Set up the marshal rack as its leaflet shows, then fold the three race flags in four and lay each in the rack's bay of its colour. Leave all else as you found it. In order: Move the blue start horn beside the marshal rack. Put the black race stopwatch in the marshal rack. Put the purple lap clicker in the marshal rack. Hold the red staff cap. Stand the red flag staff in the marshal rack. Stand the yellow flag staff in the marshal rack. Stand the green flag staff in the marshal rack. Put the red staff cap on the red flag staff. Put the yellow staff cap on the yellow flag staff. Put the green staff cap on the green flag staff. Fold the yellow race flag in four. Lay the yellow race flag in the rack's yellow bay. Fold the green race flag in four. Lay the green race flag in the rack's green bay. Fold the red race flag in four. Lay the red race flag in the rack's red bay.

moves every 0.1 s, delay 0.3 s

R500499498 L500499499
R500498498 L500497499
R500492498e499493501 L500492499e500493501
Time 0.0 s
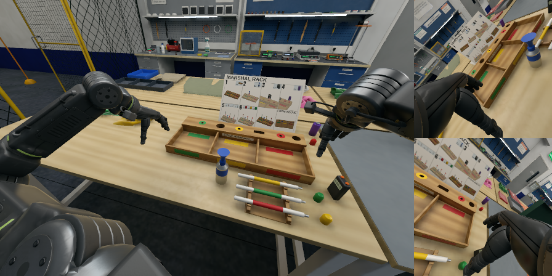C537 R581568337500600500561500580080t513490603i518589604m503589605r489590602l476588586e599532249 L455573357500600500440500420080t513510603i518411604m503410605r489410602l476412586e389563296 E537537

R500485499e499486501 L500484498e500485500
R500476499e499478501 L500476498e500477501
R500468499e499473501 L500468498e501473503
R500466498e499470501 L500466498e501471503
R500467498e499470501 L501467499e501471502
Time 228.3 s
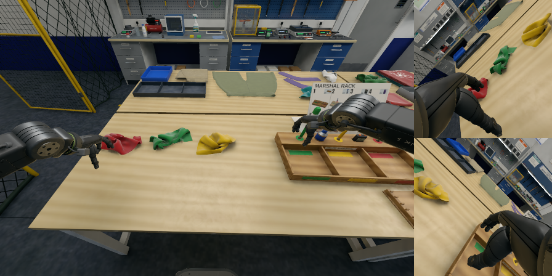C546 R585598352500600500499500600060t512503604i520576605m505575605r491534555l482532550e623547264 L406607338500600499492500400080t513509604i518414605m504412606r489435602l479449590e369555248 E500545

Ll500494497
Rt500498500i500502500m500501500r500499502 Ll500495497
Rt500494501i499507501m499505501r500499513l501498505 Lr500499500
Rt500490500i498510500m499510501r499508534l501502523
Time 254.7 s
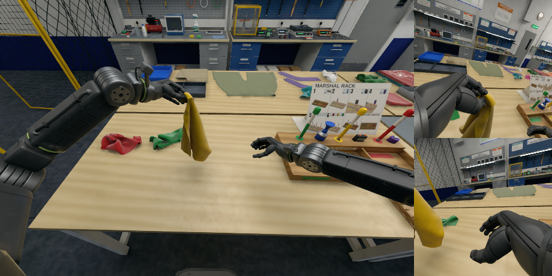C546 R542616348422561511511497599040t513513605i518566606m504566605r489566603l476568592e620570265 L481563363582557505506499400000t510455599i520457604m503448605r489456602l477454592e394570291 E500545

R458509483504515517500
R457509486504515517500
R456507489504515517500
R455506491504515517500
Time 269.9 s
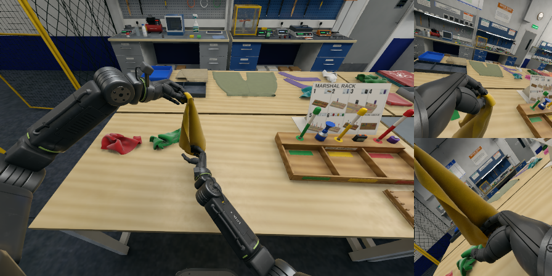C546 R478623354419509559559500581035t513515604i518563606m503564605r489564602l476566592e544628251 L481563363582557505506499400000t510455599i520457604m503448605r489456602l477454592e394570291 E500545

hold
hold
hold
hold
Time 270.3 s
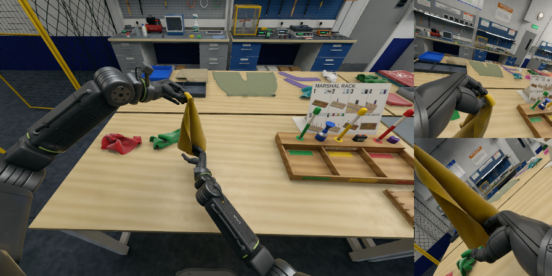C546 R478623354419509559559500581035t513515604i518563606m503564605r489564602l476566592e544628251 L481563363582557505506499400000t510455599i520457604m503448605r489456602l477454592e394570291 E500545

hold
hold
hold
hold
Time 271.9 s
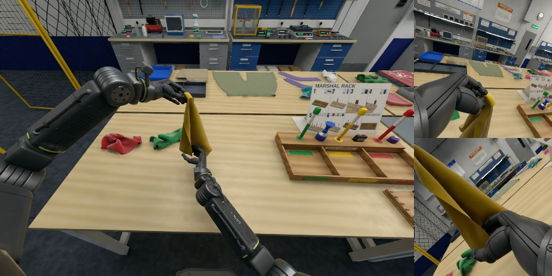C546 R478623354419509559559500581035t513515604i518563606m503564605r489564602l476566592e544628251 L481563363582557505506499400000t510455599i520457604m503448605r489456602l477454592e394570291 E500545

hold
hold
hold
Rt500501500i500498499m500499500r500495500l500496500
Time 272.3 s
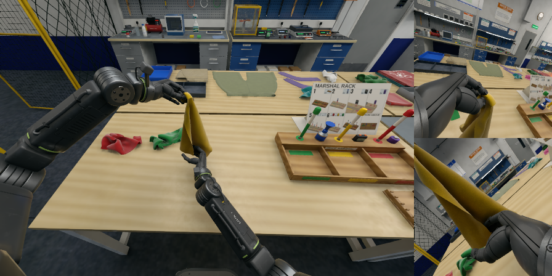C546 R478623354419509559559500581035t513515604i518563606m503564605r489564602l476566592e544628251 L481563363582557505506499400000t510455599i520457604m503448605r489456602l477454592e394570291 E500545

Rt500509499i499494499m500498500r500493500l500493500
Rt500503500i500497500r500498500l501498500
Rt500505499i500498500r500497500l501497500
Rt501514497i500493499m500495499r500496500l500497500
Rt500501500i500499500m500499500r500499500l500499500
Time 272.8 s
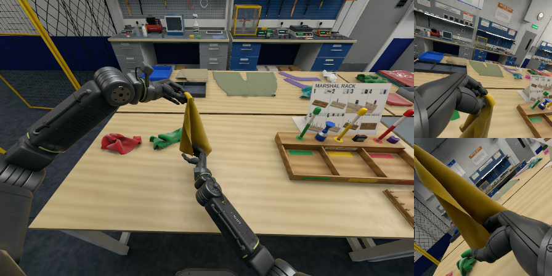C546 R478623354419509559559500581029t513519604i518560605m504562605r489559602l476561592e544628251 L481563363582557505506499400000t510455599i520457604m503448605r489456602l477454592e394570291 E500545

Rt500507498i500495499m500497499r500497500l500496500
Rt499495502i500501501m500499501r501500500l500499500
Rt500501500i500499500m500499500r500497500l500497500
Rt501510498i500495499m500497500r500497500l500498500
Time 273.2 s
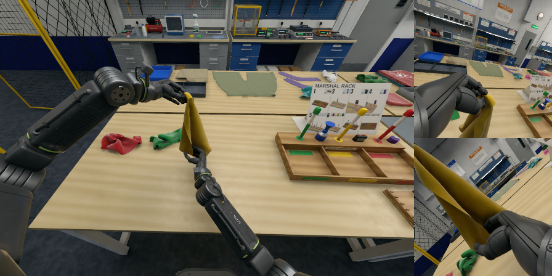C546 R478623354419509559559500581018t513527603i518555605m504559604r489557602l477558592e544628251 L481563363582557505506499400000t510455599i520457604m503448605r489456602l477454592e394570291 E500545

Rt500500501i500497500m500496500
Rm500496500
Rt499497501m500500501r500497500l500497500
Rt501510497i500495499m500498499r500496500l500495500
Rt500501500i500498500m500496500r500498500l500498500
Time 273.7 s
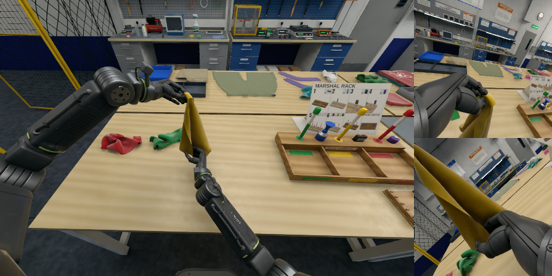C546 R478623354419509559559500581011t513530603i518552605m504556605r489554602l477556592e544628251 L481563363582557505506499400000t510455599i520457604m503448605r489456602l477454592e394570291 E500545

Rt500505498i500497499m500498499r500497500l500497500
Rt499495502i500501501m500499501r500501500l500501500
Rt500501500i500499500m499500500r500498500l500498500
Rt501508497i500495498m500497499r500497500l500497500
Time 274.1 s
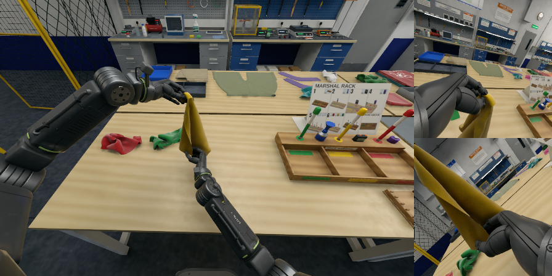C546 R478623354419509559559500581007t513532603i518550605m504553605r489550602l477552592e544628251 L481563363582557505506499400000t510455599i520457604m503448605r489456602l477454592e394570291 E500545

Rt500500501i500498500m500496500r500499500l500499500
Rt501506498i500497499m500498499r500497500l500497500
Rt499495502i500502501m500500501r500501500l500501500
Rt500500501i500501500m500500501r500498500l500498500
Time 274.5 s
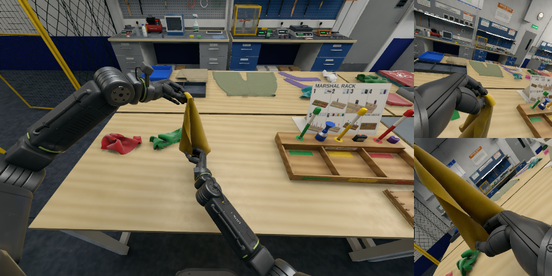C546 R478623354419509559559500581001t513535602i518547604m503550604r489548602l476550592e544628251 L481563363582557505506499400000t510455599i520457604m503448605r489456602l477454592e394570291 E500545

Rt501509497i499496499m500497500r500497500l501497500
Rt503521490i499489496m500494497
Rt502520490i499489496m500493497r500497500l500497500
Rt502516492m501495498
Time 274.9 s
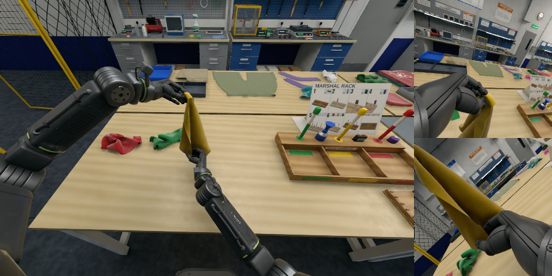C546 R478623354419509559559500581001t513534604i518547604m503549605r489546602l476548592e544628251 L481563363582557505506499400000t510455599i520457604m503448605r489456602l477454592e394570291 E500545

Rt502514493i500490496
Rt502513494
Rt502512495i500491497
Rt501511495m500496498
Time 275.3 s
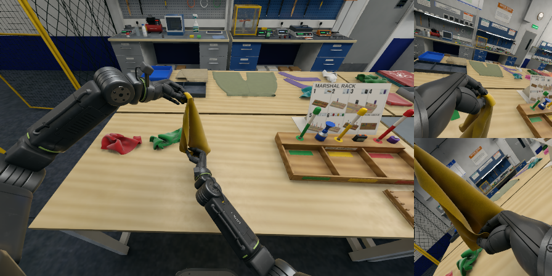C546 R478623354419509559559500581000t513538602i517548605m503548605r489544602l476545592e544628251 L481563363582557505506499400000t510455599i520457604m503448605r489456602l477454592e394570291 E500545

Rt501511496r500499500
Rt501510496i499492497m500497499l500499500
Rt501509496
Rt501508497i499493498
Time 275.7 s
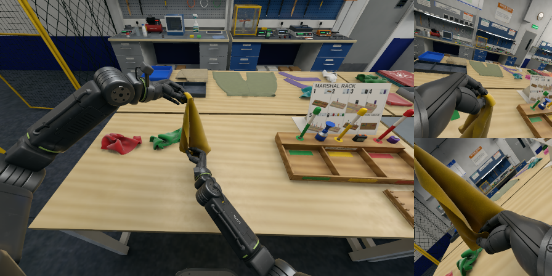C546 R478623354419509559559500581000t514537602i518548605m504547605r489544602l476545592e544628251 L481563363582557505506499400000t510455599i520457604m503448605r489456602l477454592e394570291 E500545

Rt500506498
Ri500494498
Rt500505498r500499500
Rt500504499i500495499m500498500l501499500
Rt500502500i499496499m500499500
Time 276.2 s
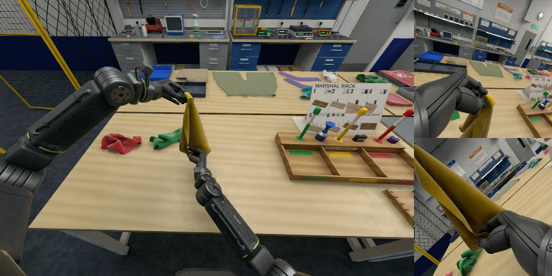C546 R478623354419509559559500581000t513537603i517547605m504547605r489543602l476544592e544628251 L481563363582557505506499400000t510455599i520457604m503448605r489456602l477454592e394570291 E500545

R505498499500499499500t500501500 L498499497500500501500
R513495498499497497500r500499500l500499500 L493498493500501503500
R523491497497495494500t500501500i500497499 L487497487500502505500
R533486496495493491500t500501500 L482497481500503508500
R539483494494492488500t499500500i500498499 L480498475500503509500
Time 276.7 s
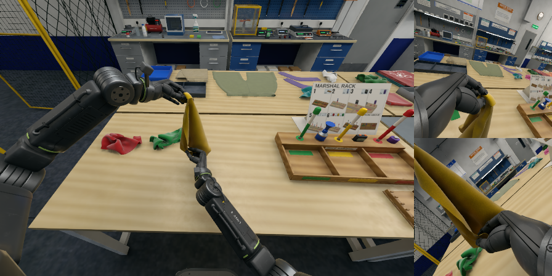C546 R480622354419510558558500581000t513536604i517547606m504547605r489542602l477543592e547628252 L480563362582558505506499400000t510455599i520457604m503448605r489456602l477454592e394569290 E500545

R542481492493490487500e576476530 L481500470500503511500
R542480491493490487500e576469530 L485504466500503512500
R542478491492489487500i500499500e572462529 L491507464500504513500
R540477492493490487500t501500500e565458527 L497509467499504512500
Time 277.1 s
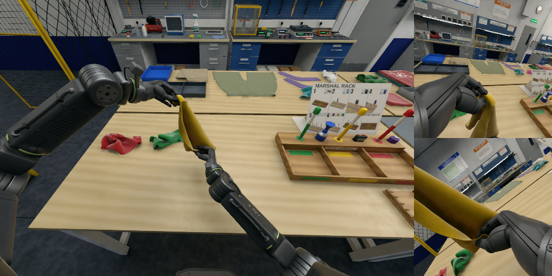C546 R492617352416524549551499586000t512534604i517546605m504546605r489541602l477543592e566625259 L473563355575566503503500400000t510455599i520457604m503448605r489456602l477454592e388567285 E500545

R538475493493490486500e558455524 L500509473499504510500
R535473494494490486500e552453522 L500508482499503507500
R534471495494491486500e547452519 L500505490
R533469494495491487500
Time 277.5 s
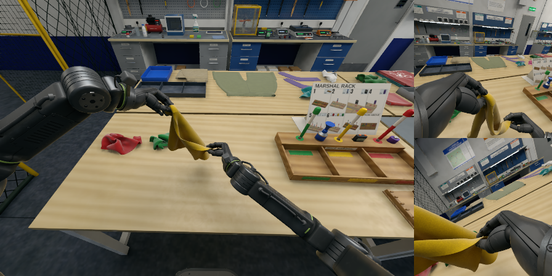C546 R503612350416538539542499591000t513534604i517546605m504546605r489541602l477543592e588613267 L471566346567574500500500400000t510455599i520457604m503448605r489456602l477454592e384565281 E500545

R532466494496491487500 L500500497500501501500
R531463493496491487500
R530460493496491487500
R528459493496492487500
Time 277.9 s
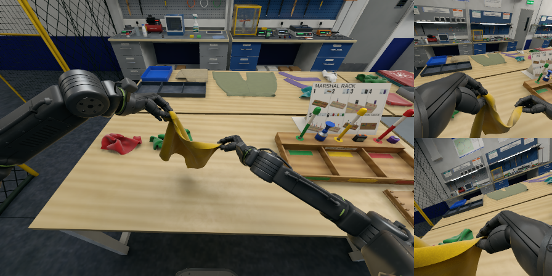C546 R513603348420552529533499594000t513534604i517546605m504546605r489541602l477543592e602598272 L471568343565576499499500400000t510455599i520457604m503448605r489456602l477454592e384564280 E500545

R525459492496492487500
R521461492496491486500
R518464493497491486500
R515466495498490486500
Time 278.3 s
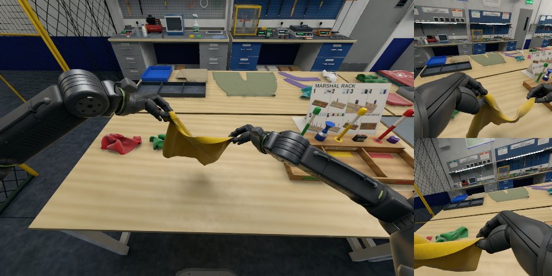C546 R523590346427566518524499597000t513534604i517546605m504546605r489541602l477543592e610584274 L471567343564576498498500400000t510455599i520457604m503448605r489456602l477454592e383564280 E500545

R514466495498490486500
R511465495498490485500
R509463493498490485500e498470515
R506466494499491486500e498470514
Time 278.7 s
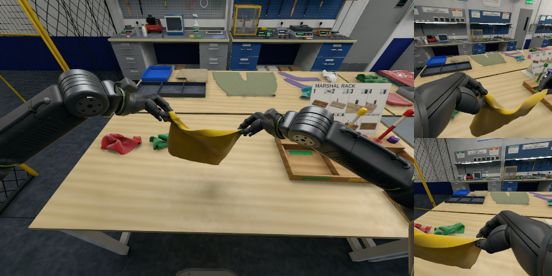C546 R528581344435575510515499599000t513534604i517546605m504546605r489541602l477543592e613574277 L471567343564576498498500400000t510455599i520457604m503448605r489456602l477454592e383564280 E500545

R504471494499492489500e498471511
R503480496499494492500
hold
R501495498
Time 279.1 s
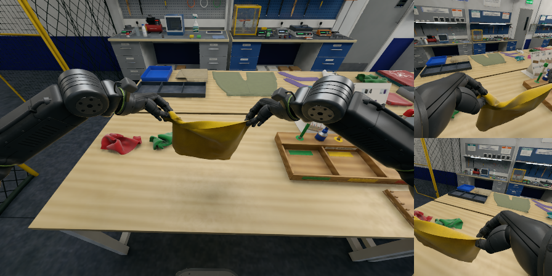C546 R531570342448585502503500600000t513534604i517546605m504546605r489541602l477543592e613564281 L471567343564576498498500400000t510455599i520457604m503448605r489456602l477454592e383564280 E500545

hold
hold
hold
hold
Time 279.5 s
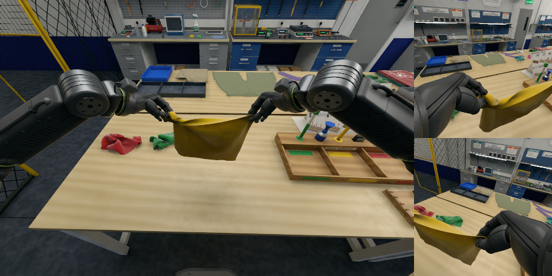C546 R531568342450587500501500600000t513534604i517546605m504546605r489541602l477543592e612562282 L471568343564576498498500400000t510455599i520457604m503448605r489456602l477454592e383564280 E500545

hold
hold
hold
hold
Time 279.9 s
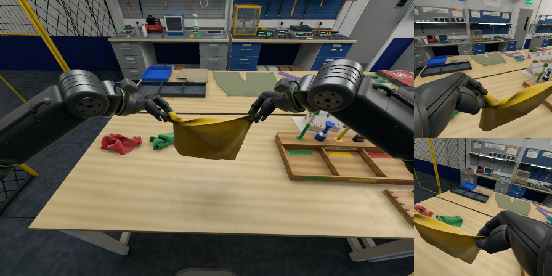C546 R531568342450587500501500600000t513534604i517546605m504546605r489541602l477543592e612562282 L471568343564576498498500400000t510455599i520457604m503448605r489456602l477454592e383564280 E500545

hold
R499500498 L501500499
hold
hold
hold
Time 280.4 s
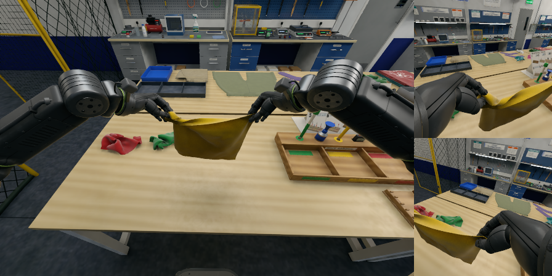C546 R531568342450587500501500600000t513534604i517546605m504546605r489541602l477543592e612562282 L471568343564576498498500400000t510455599i520457604m503448605r489456602l477454592e383564280 E500545

hold
hold
R500499499
hold
